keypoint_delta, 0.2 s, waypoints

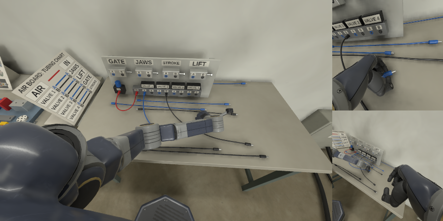R 572 242 49, -40 90 19, -13 -26 96, 10, tips 17 29 106, 18 64 108, 6 44 74, -10 40 66, -21 39 59. L 250 667 470, 34 93 17, 45 0 -90, 5, tips 17 -32 106, 18 -59 108, 7 -43 74, -10 -41 66, -22 -39 59. Base. Head 24 50. Camera 1513, 0 77 64, 100 0 0

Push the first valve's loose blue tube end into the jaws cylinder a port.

R500500500500499505501501496t500501499i500500500m500500500r500500500l500501499 L500501500498500504502500496t501494497i501506496m500500499r500500500l501500499 B500500500
